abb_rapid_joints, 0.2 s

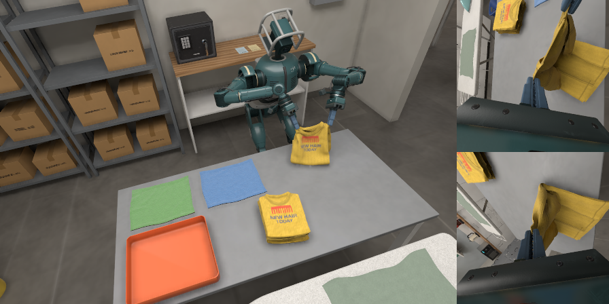R joints 104 44 -85 109 -107 72 -15, 545 -120 989, 63 21 -75, -78 17 -61, 4. L joints 96 26 -74 83 -98 69 -50, 602 28 1010, 49 -44 -75, -78 16 -61, 2. Torso joints 256. Base. Camera 1484 -670 1818, -72 14 -68, 27 96 -9
T_ROB_R: MoveAbsJ [103.6,43.6,-85.4,109.1,-107.5,72.3,-15.3], vmax, fine, tool0;
T_ROB_R: g_MoveTo 3.6;
T_ROB_L: MoveAbsJ [95.7,26.4,-73.6,83.4,-98.2,69.4,-50.0], vmax, fine, tool0;
T_ROB_L: g_MoveTo 1.9;
Set_torso [256.0];
Set_base [0.0,0.0,0.0];

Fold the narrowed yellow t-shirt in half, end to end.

T_ROB_R: MoveAbsJ [103.2,43.7,-85.8,114.0,-110.5,73.0,-10.4], vmax, fine, tool0;
T_ROB_R: g_MoveTo 0.0;
T_ROB_L: MoveAbsJ [94.4,30.9,-73.9,91.2,-100.1,68.3,-46.6], vmax, fine, tool0;
T_ROB_L: g_MoveTo 0.1;
Set_base [0.1,0.0,0.0];
